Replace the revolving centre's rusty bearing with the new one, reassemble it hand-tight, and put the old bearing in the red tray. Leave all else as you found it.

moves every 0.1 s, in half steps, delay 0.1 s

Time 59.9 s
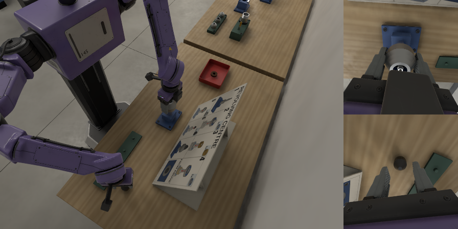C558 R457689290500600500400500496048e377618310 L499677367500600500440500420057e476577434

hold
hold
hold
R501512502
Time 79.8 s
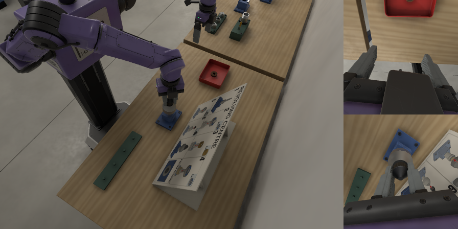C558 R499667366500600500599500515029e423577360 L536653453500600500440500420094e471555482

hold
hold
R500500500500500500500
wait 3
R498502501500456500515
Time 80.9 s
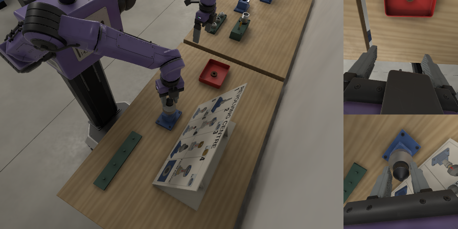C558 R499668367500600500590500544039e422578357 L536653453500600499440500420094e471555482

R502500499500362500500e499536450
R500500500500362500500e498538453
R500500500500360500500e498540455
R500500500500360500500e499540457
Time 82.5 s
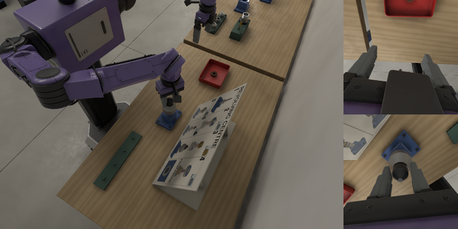C558 R498668367500600500415500447039e422606333 L536653453500600500440500420094e471555482

R498502501499362498500e502546492
R498500501500362500500e503544494
R499502498500376500461e501540495
R500500500500450500500e502514499
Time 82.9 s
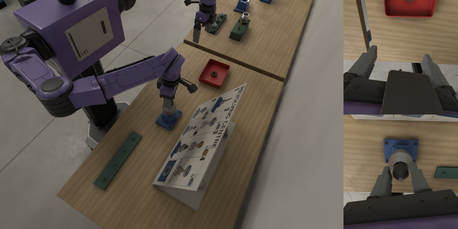C558 R498668367500600500479500402039e422613332 L536653453500600500440500420094e471555482

R499500498500538500500e498488501
R499500498500608500500e498466504
R500502500500634500500e499458505
R502500499500640500500e498454508
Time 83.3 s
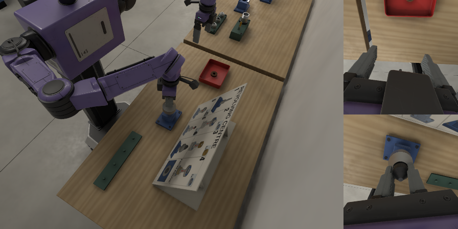C558 R498668367500600500472500404029e422612332 L536653453500600499440500420094e470555482

R502500499500640500500e500454512
R502500499500640500500e498454513
R501500497500640500500e497454515
R501500497500640500500e498454517
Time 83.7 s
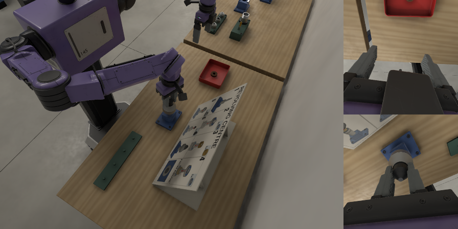C558 R498668367500600500416500445029e422606333 L536653453500600500440500420094e471554482

R501500497500638500500e499456519
R501500497500638500500e499456522
R499500498500640500500e500456523
R499502498500640500500
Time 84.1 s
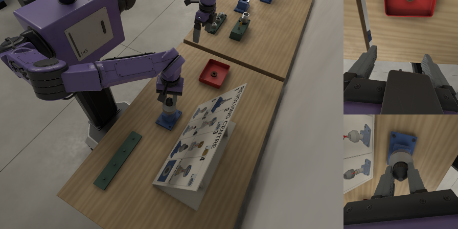C558 R498668367500600500403500523029e422598336 L536653453500600499440500420094e471555482

R499502498500640500500
R499502498500638500500e500456532
R499502498500638500500e501460534
R499502498500640500500e502462536
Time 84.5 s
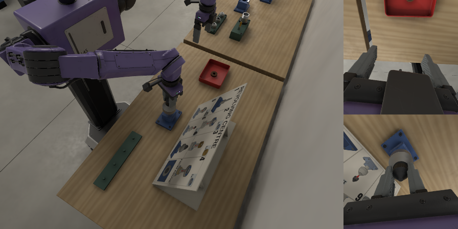C558 R499668367500600500449500586029e422591341 L536653453500600500440500420094e471555482

R499502498500640500500e502460540
R499502498500640500500e502462545
R499502498500638500500e503464546
R499502498500638500500e503466549
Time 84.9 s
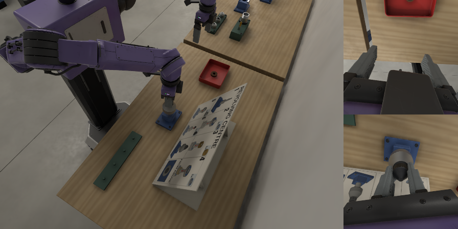C558 R499668367500600500528500596029e422584348 L536653453500600499440500420094e471555482

R499502498500638500500e504468551
R499502498500640500500e503470554
R499502498500632500500e505474553
R499502498500594500500e503484537
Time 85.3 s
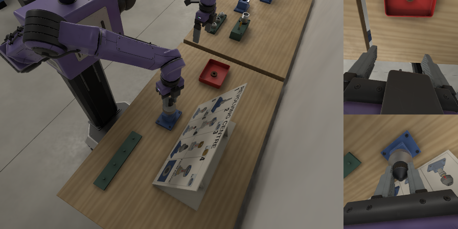C558 R499668367500600500593500537029e423578358 L536653453500600499440500420094e471555482

R499502498500550500500
hold
hold
hold
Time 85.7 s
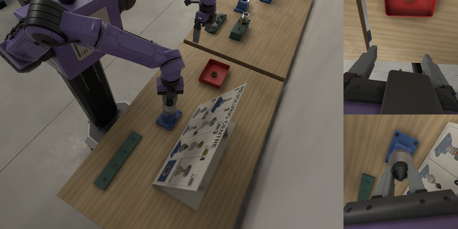C558 R499668367500600500600500506029e423577361 L536653453500600499440500420094e471555482

R499500498500500500500
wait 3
R500500500500454500515
R500502500500408500510
R500502500500370500500e495524447
